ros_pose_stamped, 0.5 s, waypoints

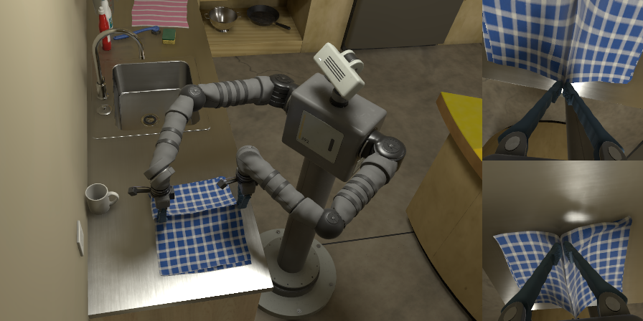R 663 -256 80, 0 0 -100, -57 -82 0, 4. L 420 -88 81, 0 0 -100, -57 -82 0, 2. Camera 1343 523 1567, -55 -38 -75, -64 76 8
right_pose: {position: {x: 0.6635, y: -0.2564, z: 0.0804}, orientation: {x: 0.955, y: -0.296, z: -0.001, w: 0.002}}
right_gripper: {position: 0.0036}
left_pose: {position: {x: 0.4204, y: -0.0877, z: 0.0809}, orientation: {x: 0.954, y: -0.299, z: 0.002, w: 0.002}}
left_gripper: {position: 0.0023}

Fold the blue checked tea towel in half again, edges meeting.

right_pose: {position: {x: 0.6633, y: -0.2564, z: 0.0615}, orientation: {x: 0.955, y: -0.297, z: -0.001, w: 0.002}}
right_gripper: {position: 0.0050}
left_pose: {position: {x: 0.4268, y: -0.0880, z: 0.0608}, orientation: {x: 0.954, y: -0.298, z: 0.002, w: 0.002}}
left_gripper: {position: 0.0404}
